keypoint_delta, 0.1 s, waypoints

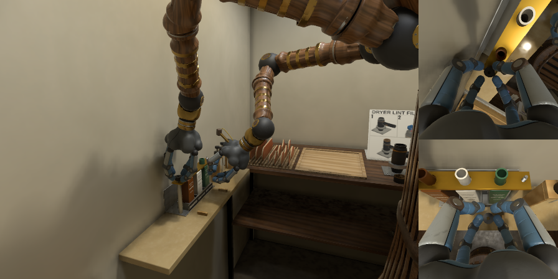R 9 450 1101, -64 72 28, 75 49 44, 31, tips 0 -24 175, 20 0 174, 4 26 176, -25 -4 176. L -126 391 967, -22 97 10, 64 7 77, 34, tips 0 27 179, 27 0 179, 0 -26 179, -27 0 179. Base. Camera 552, -1 27 96, 100 4 0

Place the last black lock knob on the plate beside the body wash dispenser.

R501444506512507508491492495t500500500i499500500m496493497r506504497 L500500500497500497503500504t500500500i499500498m500501500r500500499 B499501500
